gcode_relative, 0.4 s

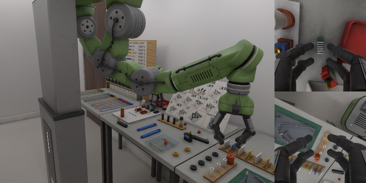R 237 -549 196, 0 0 -100, -45 89 0, 30, tips 18 -23 146, 18 23 147, -18 23 147, -18 -23 147. L 616 186 27, 0 0 -100, 99 16 0, 26, tips 19 21 147, 18 -21 147, -18 -21 146, -18 21 147. Base. Camera -312 -790 480, 59 77 -25, 80 -60 2

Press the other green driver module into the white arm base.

T1 G91 G1 X0.0 Y0.0 Z0.0 A0.0 B0.0 C0.0 S29.8
T2 G91 G1 X0.0 Y0.0 Z0.0 A0.0 B0.0 C0.0 S15.8
T2 M100 (thumb) 0.0 -5.1 0.0
T2 M100 (index) 0.0 5.1 0.1
T2 M100 (middle) 0.0 4.1 0.1
T2 M100 (ring) 0.0 -5.2 0.0
